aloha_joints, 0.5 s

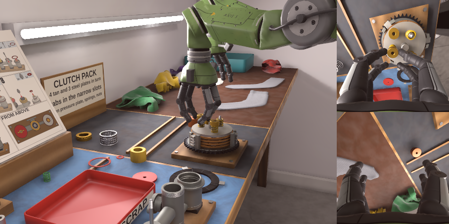R joints 23 -32 81 62 123 144 49, 415 -336 141, 0 0 -100, 63 78 0, 126, tips 18 -74 147, 18 74 146, -18 74 146, -18 -74 147. L joints -37 -26 95 25 39 -116 54, 407 -45 103, 0 0 -100, -93 36 0, 22, tips 18 18 147, 18 -20 147, -18 -18 147, -18 18 147. Torso joints 777. Base. Camera 247 833 391, 25 -92 -29, -96 -26 -1
[-0.639, -0.447, 1.661, 0.438, 0.672, -2.023, 0.947, 0.17, 0.018, 0.018, 0.147, 0.018, -0.020, 0.147, -0.018, -0.018, 0.147, -0.018, 0.018, 0.147, 0.393, -0.550, 1.411, 1.077, 2.146, 2.516, 0.861, 1.00, 0.018, -0.074, 0.147, 0.018, 0.074, 0.146, -0.018, 0.074, 0.146, -0.018, -0.074, 0.147, 0.777, 0.000, 0.000, 0.000]

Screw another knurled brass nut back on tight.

[-0.641, -0.462, 1.682, 0.423, 0.668, -2.014, 1.122, 0.02, 0.018, 0.002, 0.140, 0.018, 0.005, 0.137, -0.018, 0.006, 0.137, -0.018, -0.005, 0.137, 0.393, -0.550, 1.411, 1.078, 2.146, 2.515, 0.861, 1.00, 0.018, -0.074, 0.147, 0.018, 0.074, 0.146, -0.018, 0.073, 0.147, -0.018, -0.074, 0.147, 0.777, 0.000, 0.000, 0.000]
